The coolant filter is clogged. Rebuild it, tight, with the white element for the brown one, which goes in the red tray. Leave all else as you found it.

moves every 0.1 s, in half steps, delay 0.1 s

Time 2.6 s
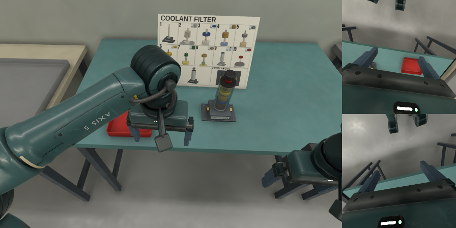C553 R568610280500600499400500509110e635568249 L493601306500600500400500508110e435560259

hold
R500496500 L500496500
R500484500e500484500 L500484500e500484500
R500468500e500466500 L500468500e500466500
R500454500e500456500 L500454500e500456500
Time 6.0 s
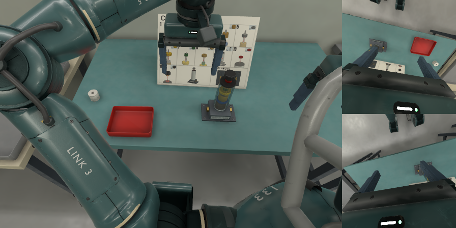C553 R585585317500600500400500506110e654543289 L509576340500600500400500505110e454535292

hold
hold
R498502501498504501470
R498504504496508500500
R496506505494514501500
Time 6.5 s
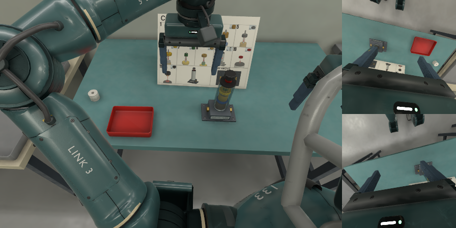C553 R585585317500600499400500507107e654543289 L509576340500600500400500505110e454535292

R495508508491522501500
R493512511488530503500
R488516515486538504500
R486520516483544506500e493504511
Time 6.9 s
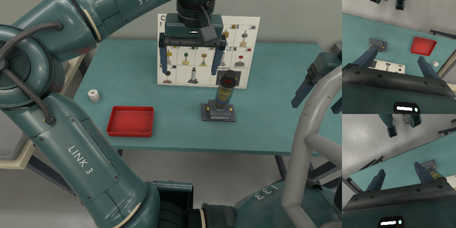C553 R584587319498600492403500523080e653544291 L510576341500600500400500505110e454535292

R484520517482546509500e496506509
R484518519483548511500e501510509
R484520519484548512500e504512507
R482520521484548512500 L505502504500498500500
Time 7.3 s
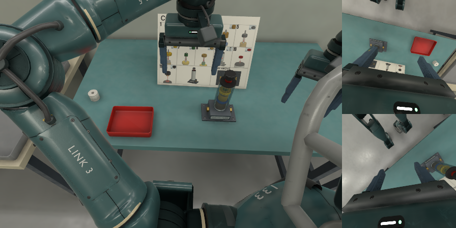C553 R581591323488598482416500555080e652545294 L510576341500600500400500505110e454535292

R482518521485550514500 L514506510500496500500
R481518523487550517500 L527510521500492500500
R483518522489544516500 L535512526500488500500
R491512512495526510500e516528507 L525510517
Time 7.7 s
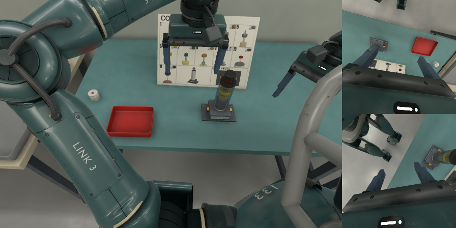C553 R576595327470593479442500582080e654549295 L512578343500600500400500502110e456535294

R496504505499510503500e514540515 L509504506
Re511550521
Re508552524
Re507550522
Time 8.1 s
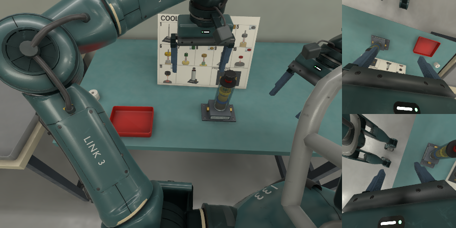C553 R575597329464591480453500588080e657557298 L516579345500600500400500498110e459535296

Re504550521
Re499554524
Re496556524
R500502500e494552520
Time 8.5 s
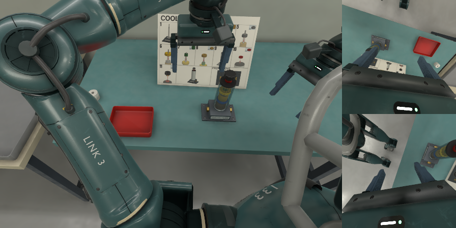C553 R575597329464591481452500588080e657568303 L516579345500600500400500498110e459534296

R500502500500502500500e488552522 L501502502500498500460
R494506509497516507500e499546510 L523508519500492500460
R487514520492536514500 L553520540500484500460
R486520527493546519500 L574528555500476500465
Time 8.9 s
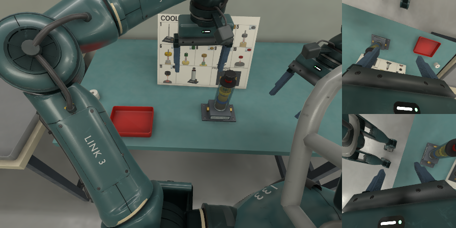C553 R574597330461590482457500590080e656579306 L517579347501600500400501496096e461534298

R485518528495548519500e526532481 L583532562500474500500e590504546
R482516528498548520500 L580532561500474500500e594510545
R482518528499548522500 L578530557500476500500e589520541
R486518530501550521500 L567526550502478499500e578524534
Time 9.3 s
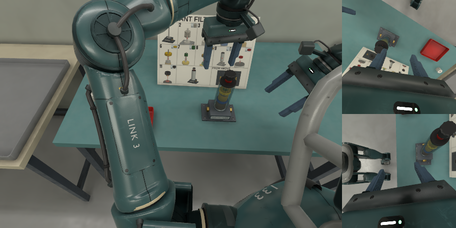C553 R571601336444583495491500600080e661585303 L534586359500600499403500478061e480536308

R486518530503550520500 L554520542502482499500e566524527
R486516530505548520500 L540514530502486499500e549520519
R487516532507548519500 L529510520500490500500e535514511
R490518532507548519500 L516506511
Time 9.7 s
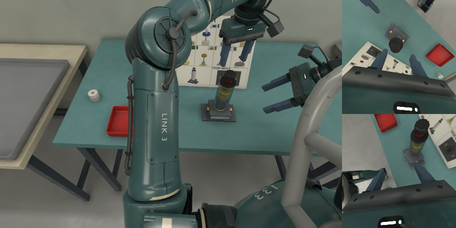C553 R568605342435574519528500596080e666589298 L546591368500600500407500464061e495541314

R490516530509546518500 L506504506
R491514527509542515500 L502500503502500499500
R493510523510538513500
R495508519509530511500 L500500500
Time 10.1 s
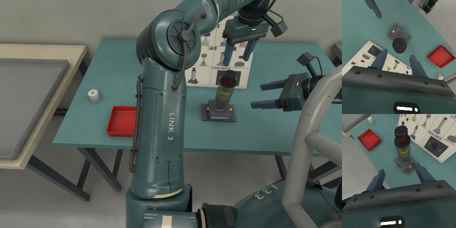C553 R565609349437563545558500581080e668591296 L548592370500600500407500462061e498542315

R498506515506522510500
R499504510503514505500
R499502506501508502500
hold
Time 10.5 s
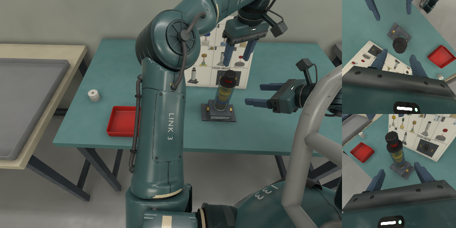C553 R565610352442557559572500570080e667594297 L549592370500600500407500462061e497542315

R500502500502502499500
R500500500
hold
hold
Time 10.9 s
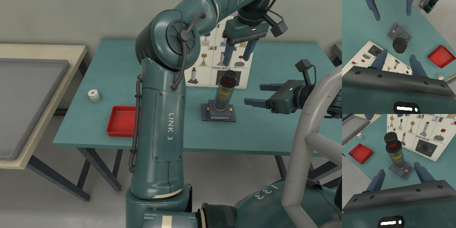C553 R564610352444557560573500568080e666594297 L548592370500600500407500462061e497542315

hold
L500506500
L500516500
L498532501
L496546500
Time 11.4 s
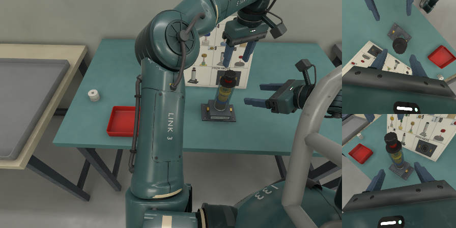C553 R564610352444557560573500568080e666594298 L548593370500600500407500462061e497542315

L496554500
L496552500
L498542501
L498530501
